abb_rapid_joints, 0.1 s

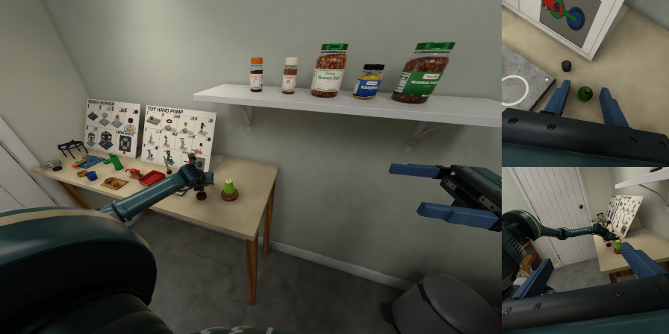R joints 43 27 -14 96 -59 87 -46, 441 -93 1082, -20 98 -8, 98 20 -5, 110. L joints 8 58 -12 100 -157 64 55, 511 509 798, 59 38 -71, 54 -84 0, 48. Torso joints 330. Base. Camera 106 43 1276, 72 41 -56, 49 -87 0
T_ROB_R: MoveAbsJ [42.9,26.8,-13.6,96.2,-59.3,86.5,-45.8], vmax, fine, tool0;
T_ROB_R: g_MoveTo 110.0;
T_ROB_L: MoveAbsJ [8.2,57.8,-12.1,99.7,-156.9,64.1,55.1], vmax, fine, tool0;
T_ROB_L: g_MoveTo 48.1;
Set_torso [330.0];
Set_base [0.0,0.0,0.0];

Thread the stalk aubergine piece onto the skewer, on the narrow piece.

T_ROB_L: g_MoveTo 20.4;
Set_base [-0.2,0.0,0.0];
